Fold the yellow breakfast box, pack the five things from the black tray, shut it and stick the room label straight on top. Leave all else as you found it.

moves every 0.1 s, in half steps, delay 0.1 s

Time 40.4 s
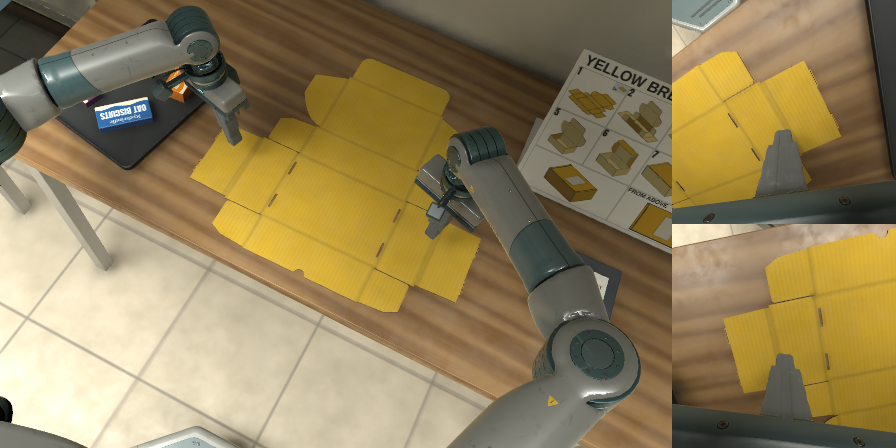C563 R569754373499600500425500566000e583676290 L469754419516599495427515567000e389693377

R589556563501462496500 L508558591503462522500
R578564557503466497500 L511568588506464519500
R567562551503470497500 L513566582507468517500
R555556539503476497500 L512558567508474515500
R534538524501482498500 L507540542507482511500
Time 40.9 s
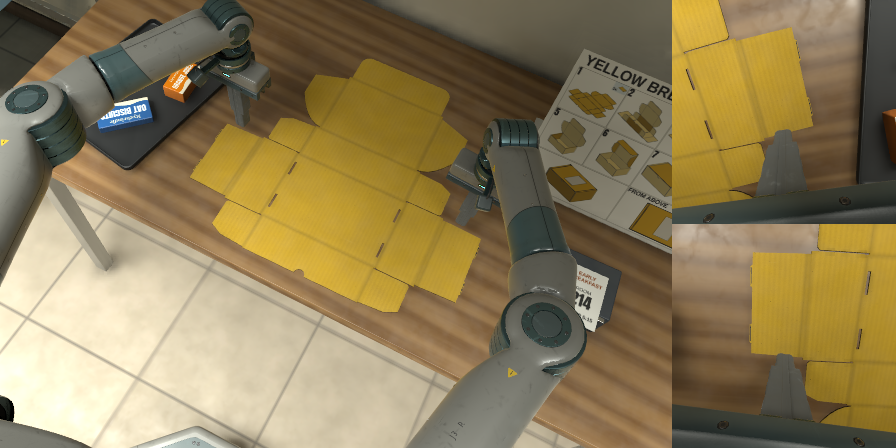C563 R585765385499600500412499547000e572686302 L472765437503600497412504547000e413693375

R517520512
hold
hold
hold
hold
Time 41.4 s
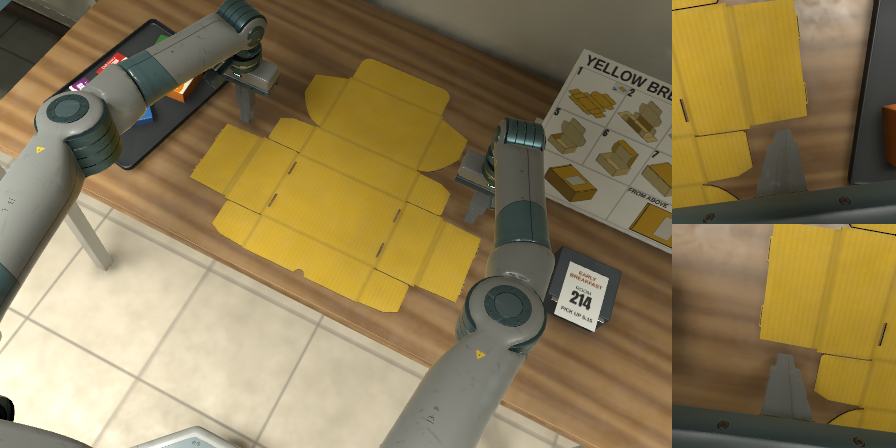C563 R588769388500600499409500542000e567688305 L472769441500600500409500542000e419694374

hold
hold
hold
hold
R496496492 L497496495
R494496492 L496496494
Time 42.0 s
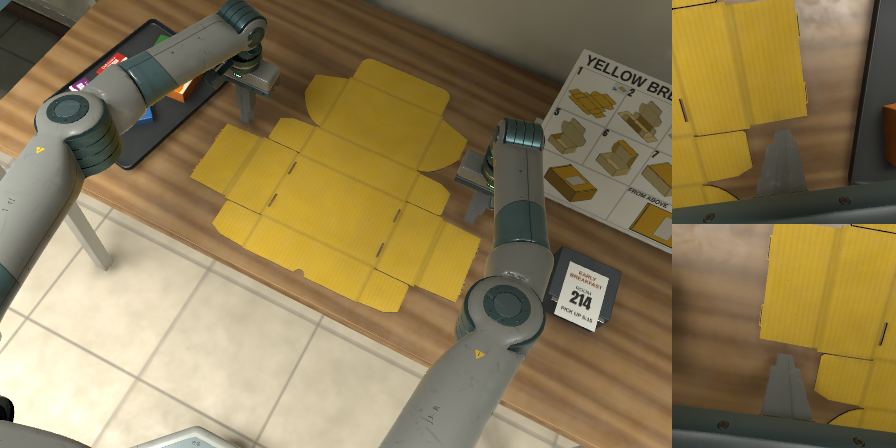C563 R588769388500600500409500542000e566688306 L473769441499600500409499542000e419694374

R495496490
R494496492
hold
hold
hold
R498512493 L496512492
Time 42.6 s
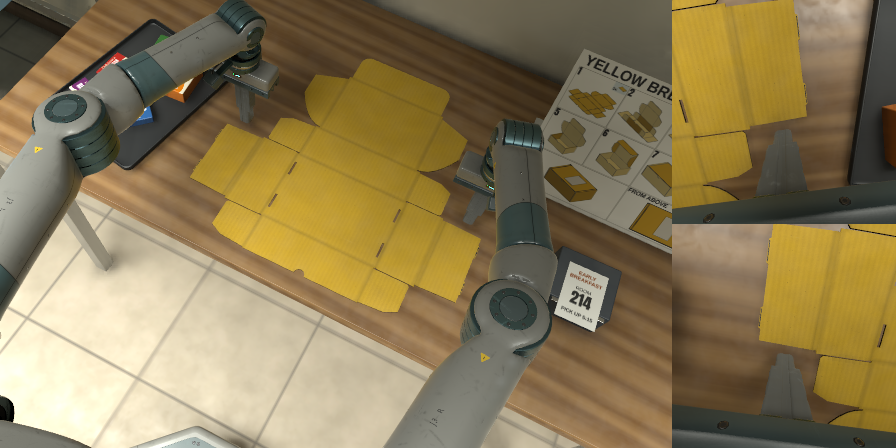C563 R588769387500600500409500542000e568688304 L472769441500600500409499542000e418694374

R497526491 L495524490
R497532489 L495530488
R497528489 L497526491
R495516488 L495516488
R494506485 L494506487
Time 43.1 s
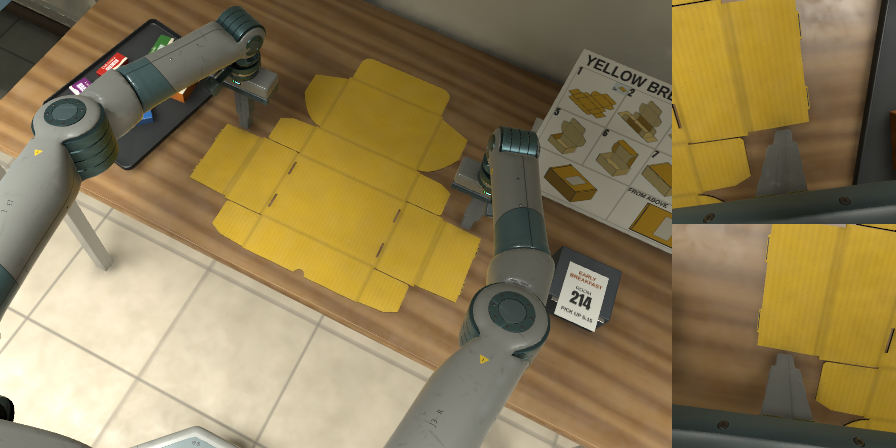C563 R588774386500600499409500542000e569690304 L472773440500600500409499542000e417697374

R493500483 L490500484
R490500478 L490498480
R488500473 L490498474
R485500468500502500500 L487498468
R483500461 L483498461
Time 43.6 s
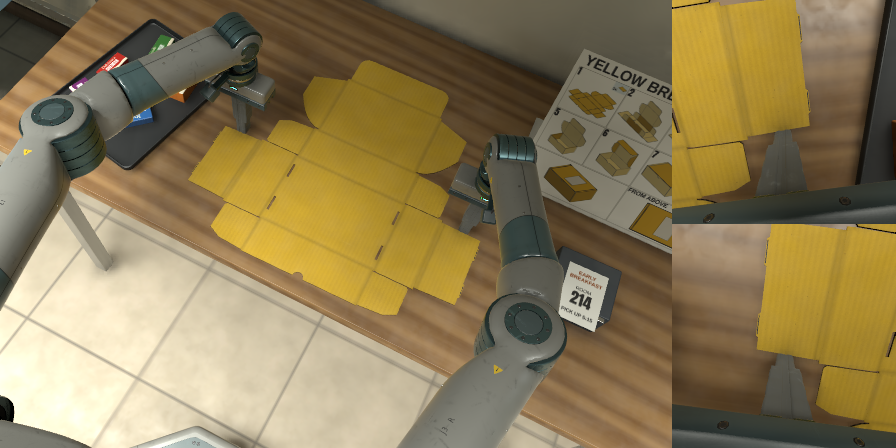C563 R586774383500600500409500542000e574689299 L470774436499600501409499542000e410698375

R483500456 L482498458e454504504
R477500453 L479500453498502499500
R474500450 L480500451
R473500447 L479500449
R474500445 L477500448
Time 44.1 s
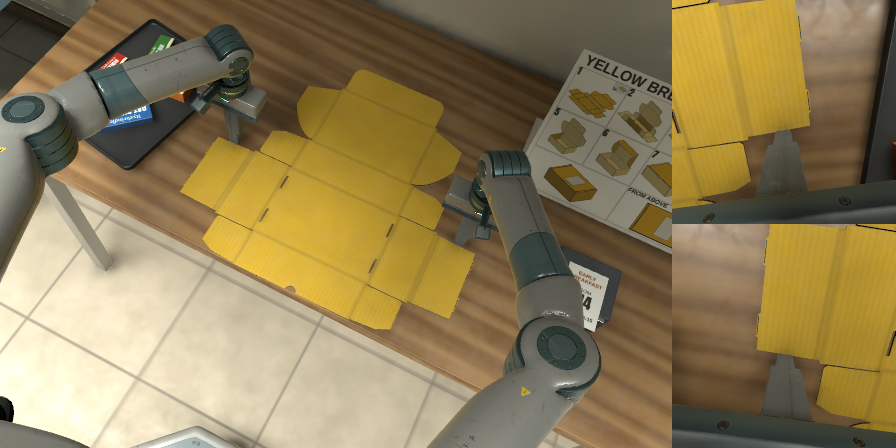C563 R583773376501600501410500543000e582687292 L467774429500600501409499542000e401698376

R474500443 L475498448
R474500443e529490463 L475498448
R472502443 L476498450
R472502443 L474498450
R472504443 L475498448
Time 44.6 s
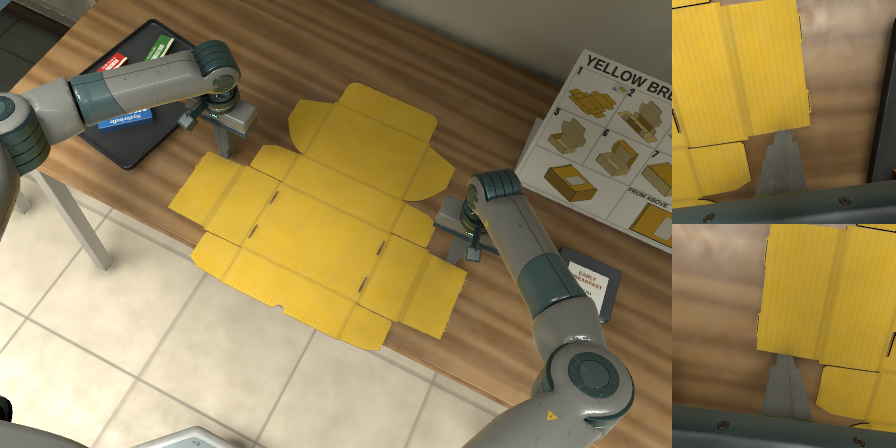C563 R578773365501600501410500543000e590685282 L462774419500600500410500543000e389699376

R474504443 L475498448
R475504448500502500500 L478498451
R478504451 L479498453500502500500
R479504453 L482500458
R482502458 L483500463
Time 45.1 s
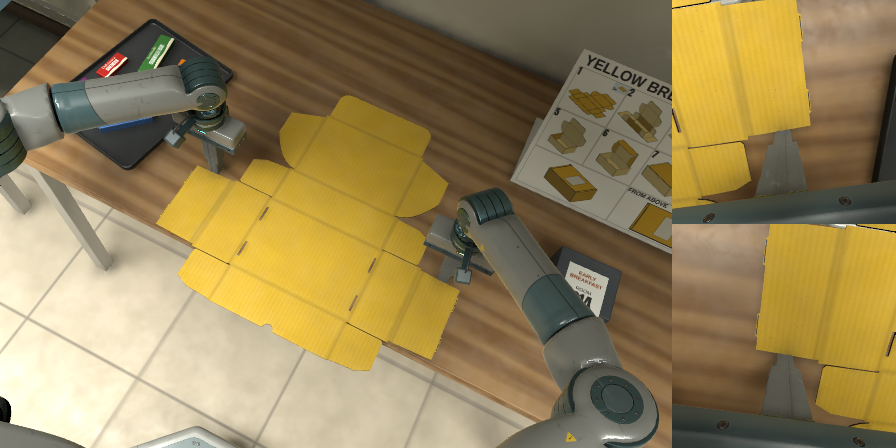C563 R573773356501600501410501543000e595684275 L458774410500600501410500543000e381701374

R483502463 L485502470
R485502468 L487500475
R492502474 L489500482
R495502482
L496500492
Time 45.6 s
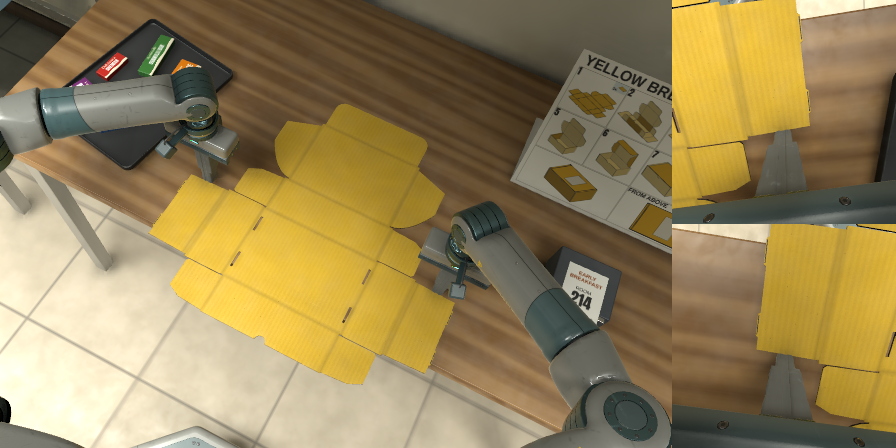C563 R571773350501600501410500543000e597683271 L456774406500600501410500543000e377701374

hold
hold
R492462499500500500540 L505472510492500487500
R479430501503500499540 L512446523486500472500
R444416499509500497540 L519430531483498461500
R409430487515500492540 L524436531483494456500
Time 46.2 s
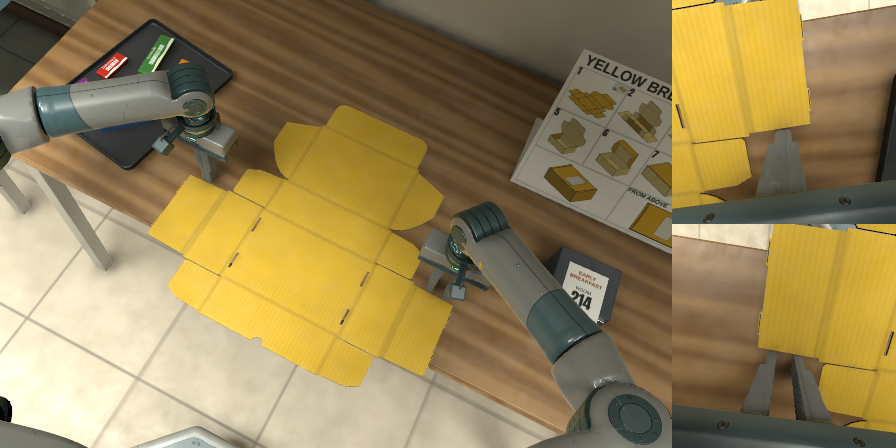C563 R569768350501600501410500543046e597680270 L457770408507600496410508543000e374700373

R383456477520500490540 L529454528483490455500
R370476473523500488540 L530468524486488453500
R365488469525500489534 L532480523486486453500
R361494468525500489500 L531486521488484454500
R360494465524500491500e468502555 L531490521488482454500
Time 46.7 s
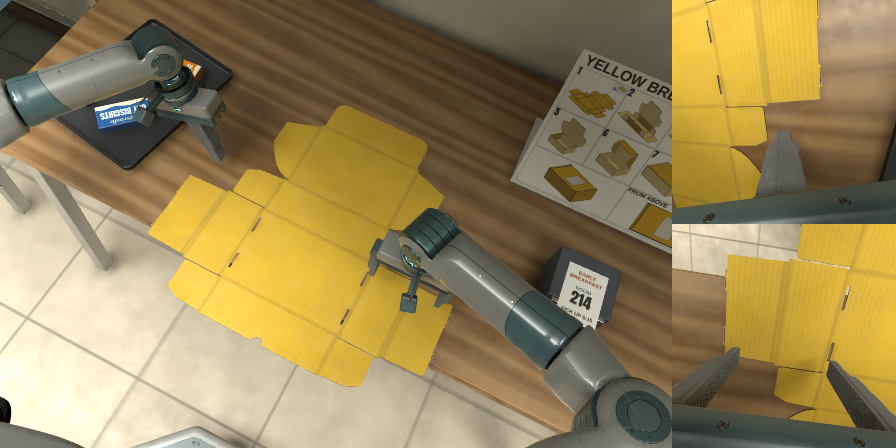C563 R547761346508599515410501544120e596678274 L463762413536592487415539535000e368704371

R362492464524500491500 L529492520488482454500
R363492462524500491500 L531492521488482454500e481542481
R366494461525500489500 L531490523488482454500
R365494462525500489500 L532488525488482454500
R366494465525500489500 L530490524488482454500
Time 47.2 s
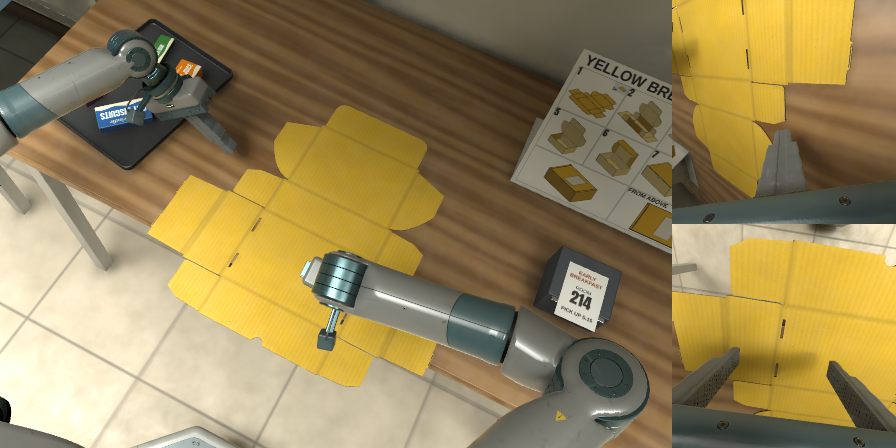C563 R521760340516594530410501544120e585679289 L469761417564576485427565521000e364712367

R366500465524500491500 L531494523488480454500
R369510464524498491500 L534502519488480454500
R388542468517498493500 L537528514490478455500
R413568476512500495500 L539550510493480458500
R448570485 L528550505495484469500
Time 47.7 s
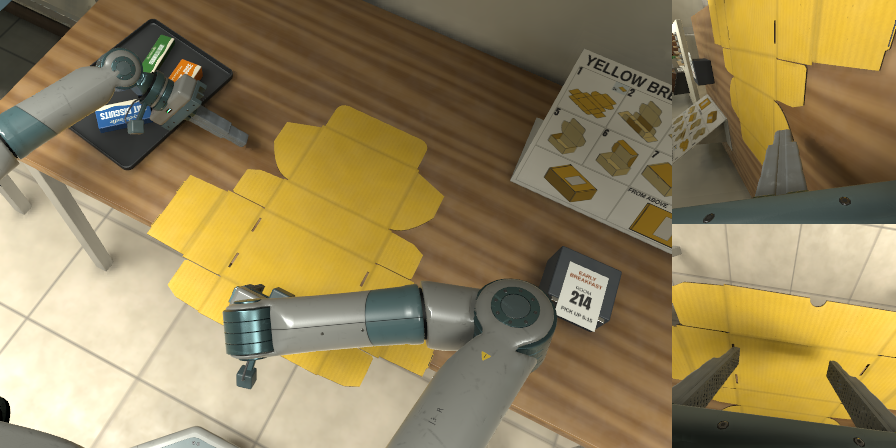C563 R498762334522588543410501544120e567686305 L474761421583555488446584508000e363721363

R475554494 L516532501
R490534497 L507512498501494492500
R496524499
R498520499
R498520499
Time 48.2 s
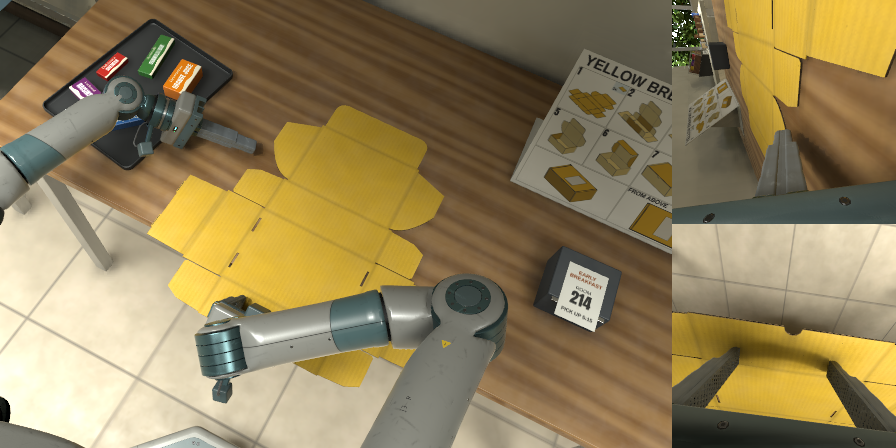C563 R492772333523586545410500544120e559697309 L478768422590542493458591503000e365731359

R498518499
R501516498
R501510498
R501506498
hold
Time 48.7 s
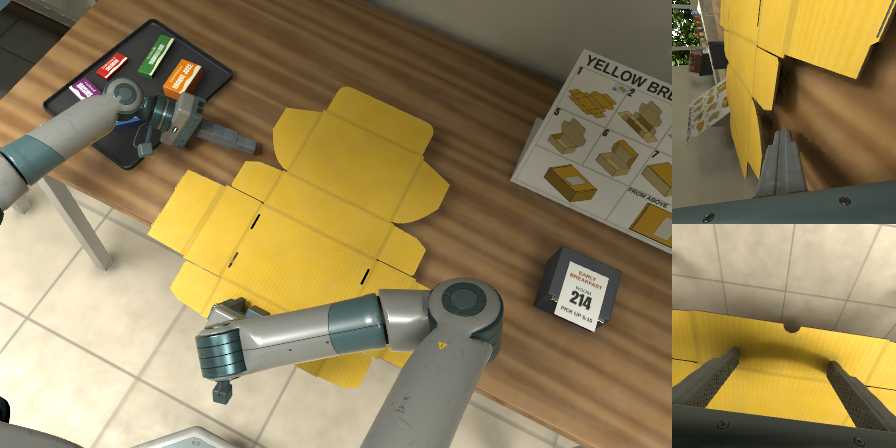C563 R492775333522586545410500544120e559698309 L478768422590542494458591503000e365731359

hold
hold
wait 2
L503498499
L504498499
hold
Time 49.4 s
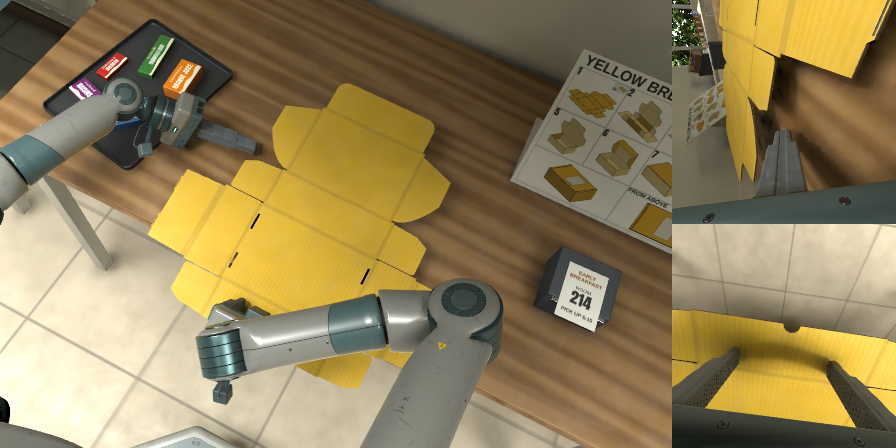C563 R492776333522586545410500544120e559699309 L478768422590542494458591503000e365731359

hold
hold
L527504496
L554510495
L587508490
L602502489e576502518
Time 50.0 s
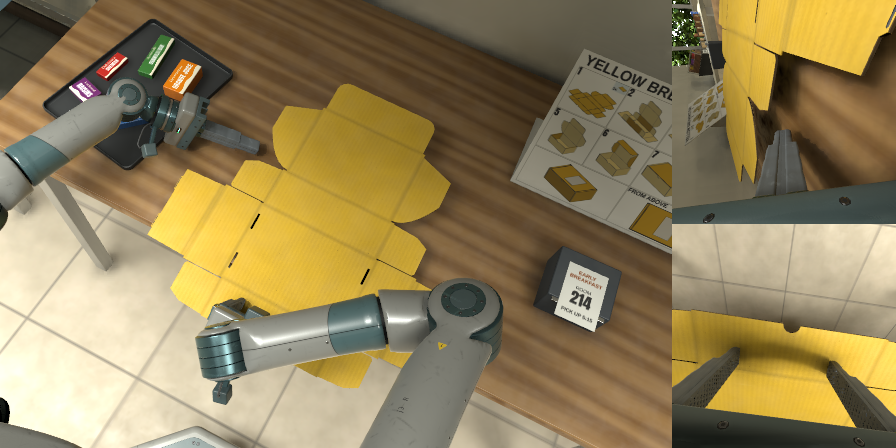C563 R491776333522586545410500544120e559699309 L481769422590542493458591503000e367732359

L592496490
L570494493
L541494497
hold
hold
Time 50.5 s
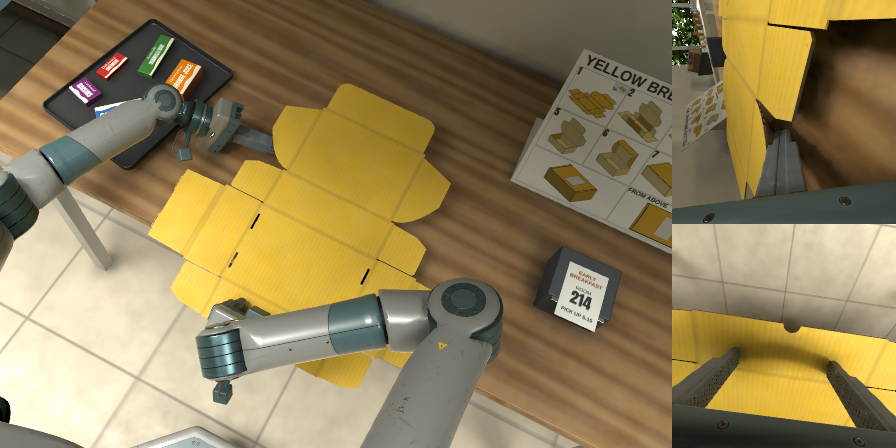C563 R492776333522586545410500544120e559699309 L497769421590542493458591503000e379732362

hold
hold
R502468501504498499500
R504438506508498496500
R511416518513500494500e494416519
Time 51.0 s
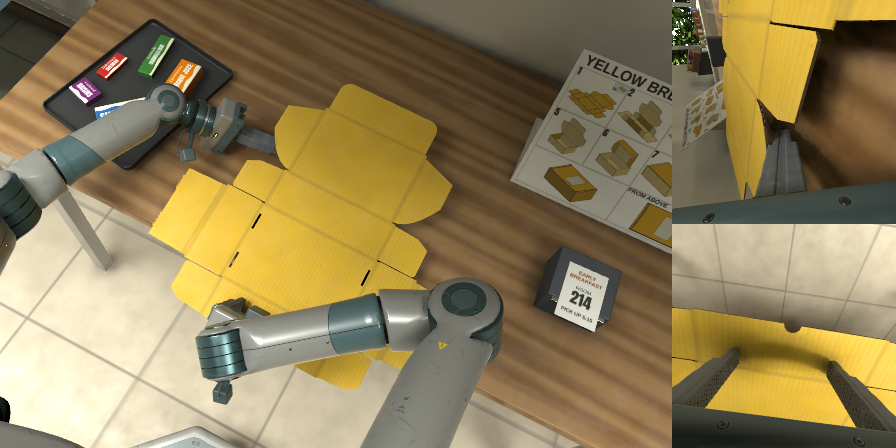C563 R492773333522586546410500544120e559696309 L497769421590542494458591503000e379732362

R517412533518500491500e494402519
R528428555520500490500
R537448573522500490500
R547470589522500490500
R553484597523500488500
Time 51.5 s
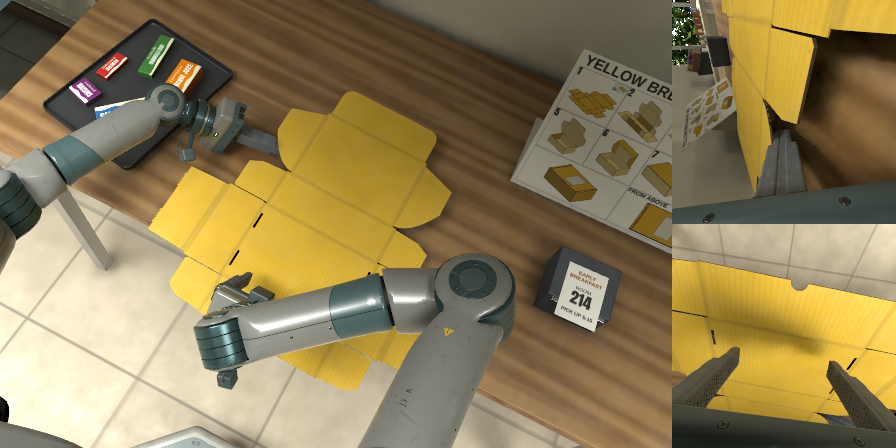C563 R497760344527578556410500544120e559682311 L497769421590542494458591503000e379732362

R552490599523500488500
R547496595523500488500
R537520579522500490500
R527544559520500492500
R516556535515500494500
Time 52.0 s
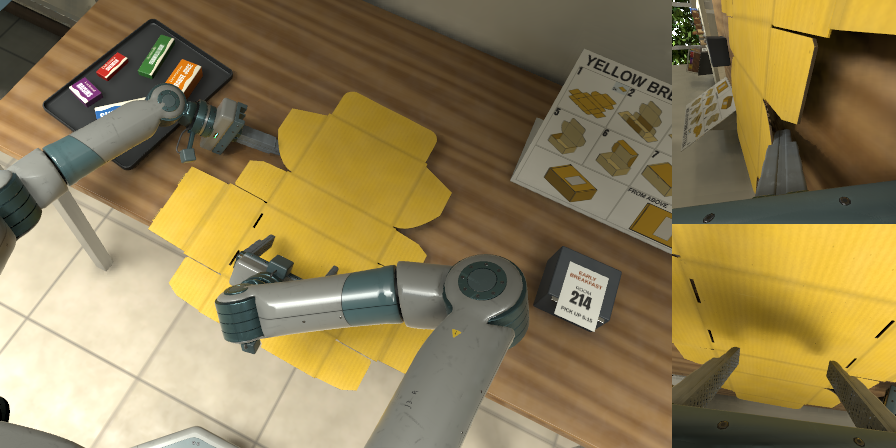C563 R505761360532568565410501544120e561681310 L497769421590542494458591503000e379732362

R507552517
R502540507
R500530500
R501526498
R501522496
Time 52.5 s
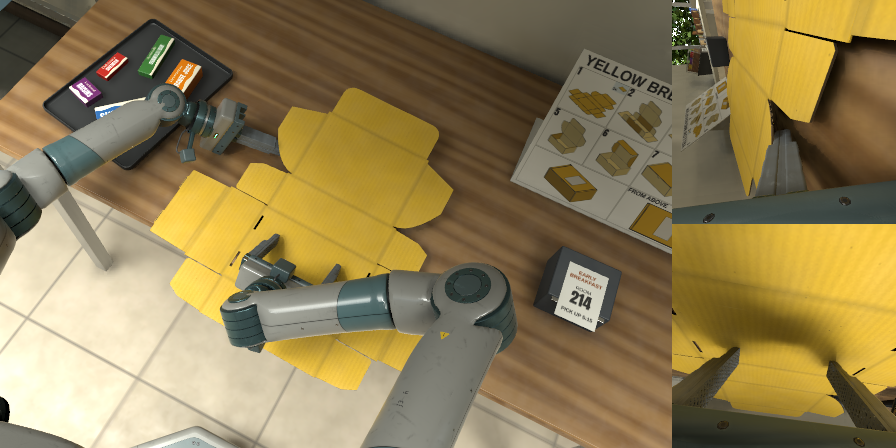C563 R506769364534564569410500544120e559689310 L497769420590543494458591503000e379732362

R501518496
hold
hold
L516486497
L530474493
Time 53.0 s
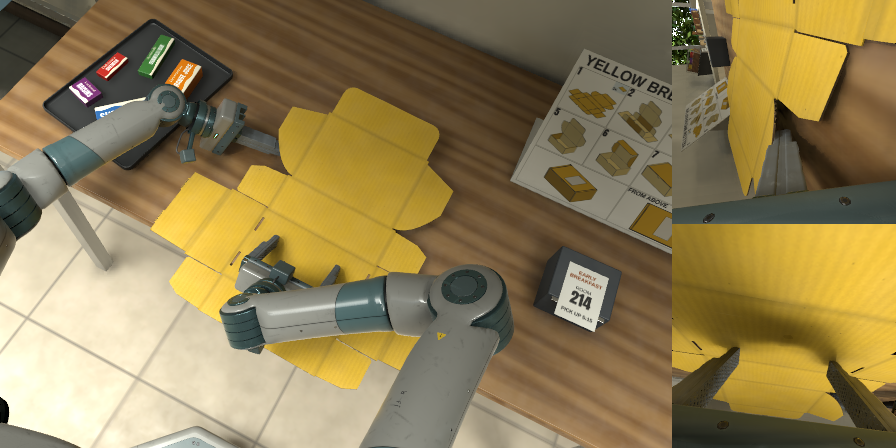C563 R506770364534563570410500544120e559690310 L497769420590543494458591503000e379732362

L529460488500504500500
L520450483500510500500
L506440477500514500500
L495434471500518500500
L489430463500520500500
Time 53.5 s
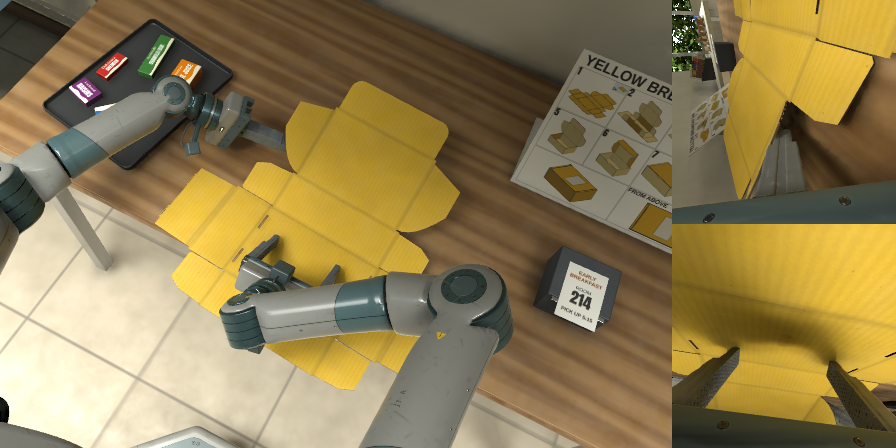C563 R506770364534563570410500544120e559690310 L500762418590543490458590505000e381729363

L486428458500522500500
L480430451500522500500
L476434446500522500500
L471438440499522497500e470476507
L468444437498522499500
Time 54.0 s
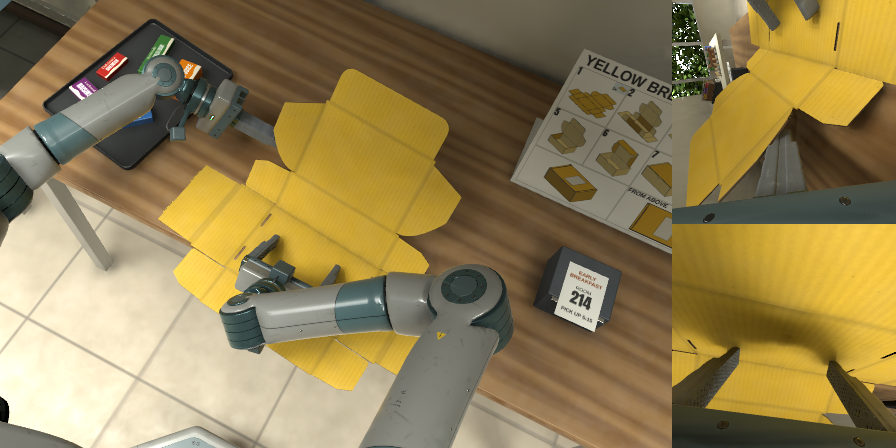C563 R506770364534563570410500544120e559690310 L496748409587543477459590512000e376723366

L467452434498522499500
L467458433498520499500
L468466431498516499500
L468476431
L465486432
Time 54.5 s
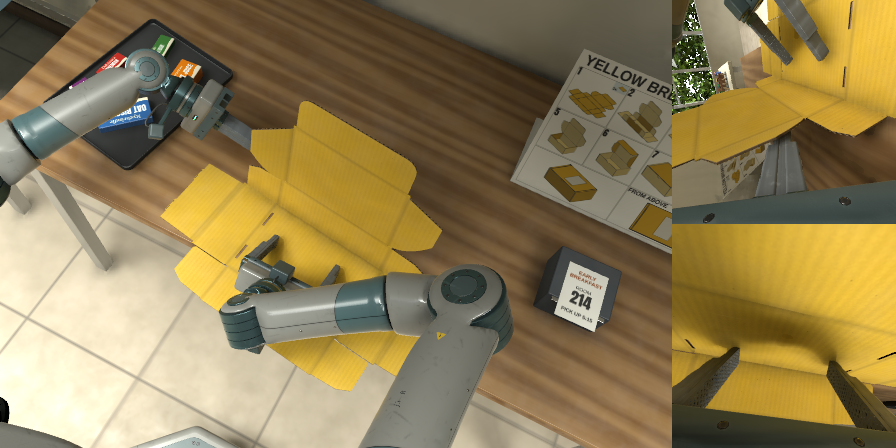C563 R506770364534563570410500544120e559690310 L490741397584543467460590516000e368721365

L465492434
L465498440500502500500
L469502446
L476506452
L480506458
